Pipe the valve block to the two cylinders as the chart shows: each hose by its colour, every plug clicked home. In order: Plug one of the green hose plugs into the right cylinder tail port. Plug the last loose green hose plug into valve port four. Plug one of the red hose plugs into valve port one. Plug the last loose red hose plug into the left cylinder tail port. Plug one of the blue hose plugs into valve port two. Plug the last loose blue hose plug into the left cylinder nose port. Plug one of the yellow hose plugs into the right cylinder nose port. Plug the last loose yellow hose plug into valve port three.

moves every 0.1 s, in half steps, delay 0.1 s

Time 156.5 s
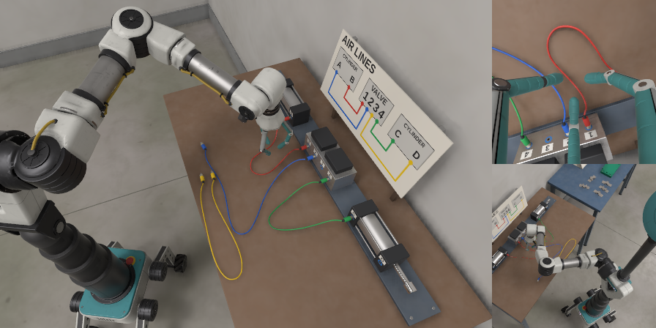C555 R500716418507599509542489590038t500474700i522513699m478513700e410616437

R346506542490396503500
R344504541490396503500t500499500i501501500m499501500
R344498538491398501500
R348498532493400500500e360490502
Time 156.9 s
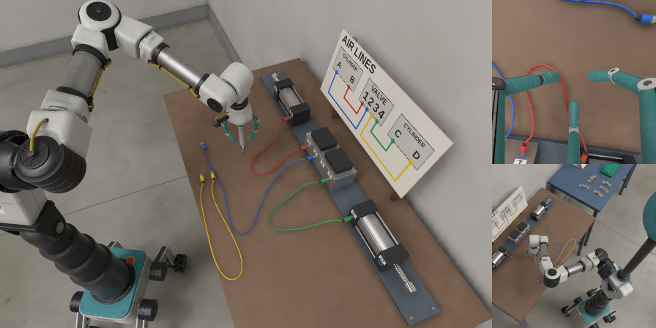C555 R475717424501600506485494599047t500470700i526515699m474515700e389613442

R358500530495408499500e367488493
R374504529495418499500e397466481
R403504523495436499500e429450476
R433502515497454499500e464444477
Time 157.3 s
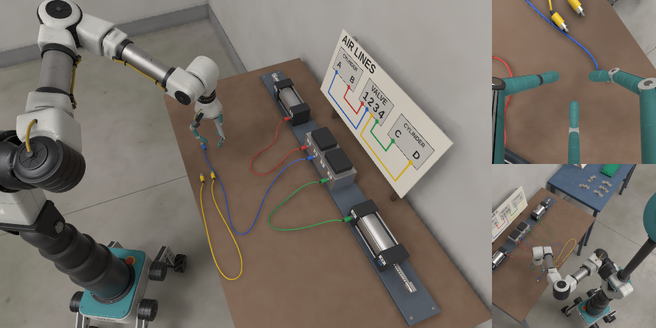C555 R452718429500600503437498577048t500470700i526515699m474515700e366611441

R462500506498474501500e489462485
Re503480494
R493498500
hold
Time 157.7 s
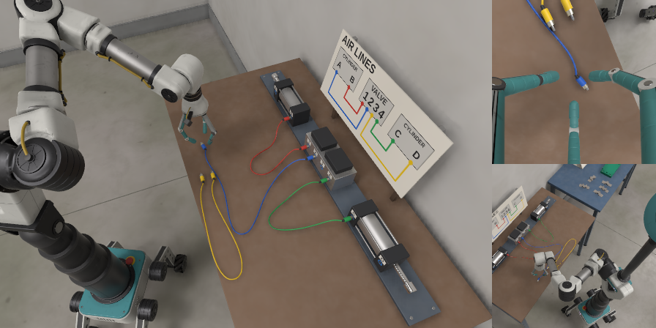C555 R443718431500600501422499563048t500470700i526515699m474515700e360603437

hold
R498510501t500501500i499499500m501499500e516492500
R498526504t500505499i494496499m507496499e528488500
R498548508500502500500t500502500i498499500m502499500e533502506
